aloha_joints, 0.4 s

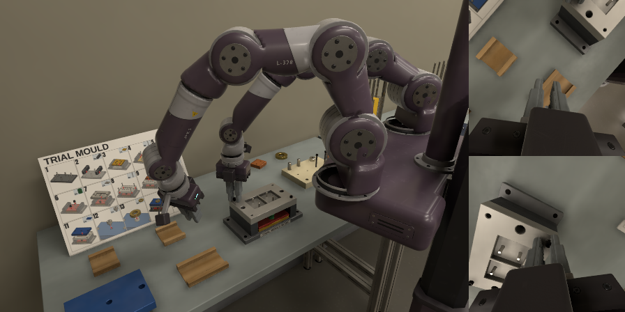R joints -43 56 21 64 1 40 -71, 422 148 97, -1 0 -100, 92 40 -1, 15. L joints 37 16 63 68 32 46 -135, 393 335 148, 12 -39 -91, -96 -30 0, 14. Torso joints 851. Base. Camera -158 729 644, 63 -64 -44, -73 -68 -5
[0.651, 0.287, 1.094, 1.191, 0.564, 0.806, -2.365, 0.15, -0.747, 0.970, 0.364, 1.115, 0.010, 0.695, -1.245, 0.16, 0.851, 0.000, 0.000, 0.000]

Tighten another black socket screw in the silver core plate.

[0.651, 0.287, 1.094, 1.191, 0.564, 0.805, -2.365, 0.15, -0.748, 0.967, 0.369, 1.113, 0.009, 0.693, -2.138, 0.16, 0.851, 0.000, 0.000, 0.001]
